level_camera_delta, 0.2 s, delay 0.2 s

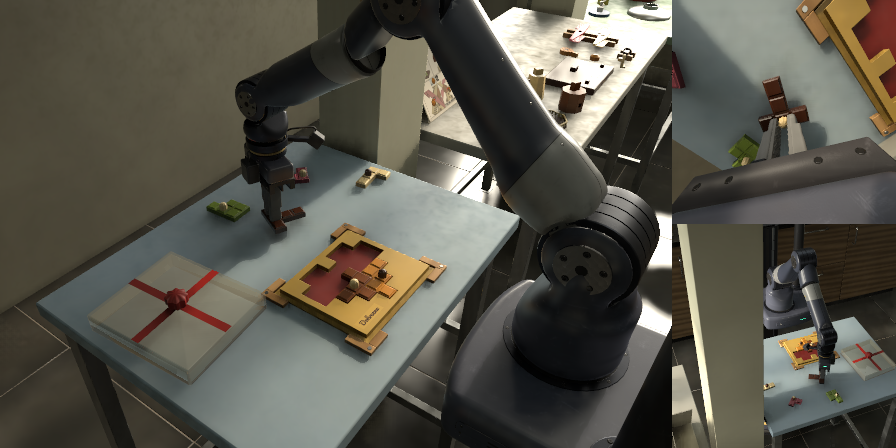R -115 617 860, 0 100 0, 47 0 -88, 13. Base. Camera 660, 0 60 80, 100 0 0

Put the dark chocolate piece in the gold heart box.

R508468494500529500496 B500500500
